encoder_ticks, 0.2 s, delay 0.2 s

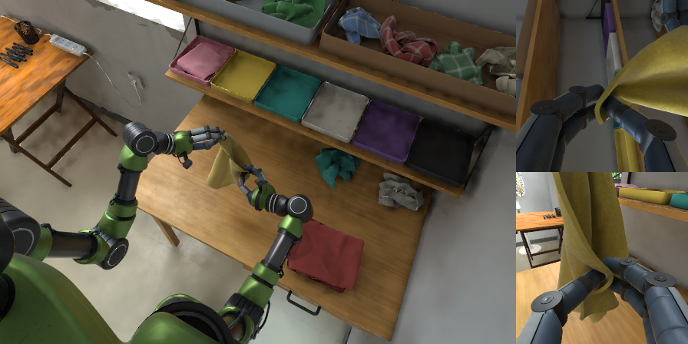R joints 3 12 91 79 -103 11, 601 -21 1059, 54 82 -19, 84 -52 15, 0, tips 0 -5 146, 12 8 147, -12 9 148. L joints -2 10 128 25 -98 -34, 603 66 1200, 71 -70 -9, 2 15 -99, 0, tips 0 7 146, 12 -6 147, -12 -5 148. Torso joints 687. Base. Camera 123 -305 2017, 45 22 -86, 46 -89 1
2078,2187,3083,2944,878,2173,0,0,-5,146,12,8,147,-12,9,148,2031,2159,3499,2337,938,1660,0,0,7,146,12,-6,147,-12,-5,148,687,0,0,2048

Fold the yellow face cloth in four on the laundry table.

2070,2189,3064,2971,882,2191,0,0,13,137,12,-5,141,-12,-6,141,2019,2166,3498,2320,951,1639,0,0,-10,137,12,7,141,-12,11,140,687,0,0,2048
